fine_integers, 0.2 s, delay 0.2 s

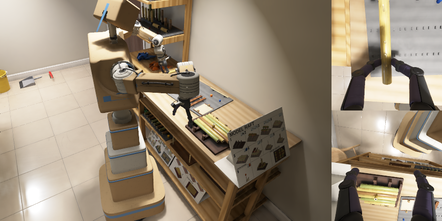R 316 -276 204, -4 -4 -100, -35 94 -3, 126, tips 0 -74 146, 0 74 147. L 437 454 107, 25 9 -97, 36 -93 0, 17, tips 0 16 145, 0 -17 146. Base. Camera -64 -1191 1010, 24 76 -60, 96 -29 1
31623,-27568,20383,5528,-30462,556,12610,0,-7442,14610,0,7368,14672,43742,45409,10723,-30167,-5587,-4028,1689,0,1599,14510,0,-1749,14602,0,0,0

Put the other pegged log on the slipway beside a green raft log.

31647,-27559,20359,5530,-30461,541,12610,0,-7436,14613,0,7360,14675,43839,45435,12115,-30162,-5604,-3953,230,0,-1287,12882,0,2511,11854,3,0,4
